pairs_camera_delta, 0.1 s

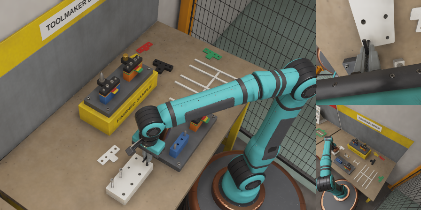R -38 195 1416, -5 63 77, -84 -45 31, 6. Camera 1292, 7 -65 -76

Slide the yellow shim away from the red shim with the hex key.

position x=-1 y=+4 z=+5 grip=-5
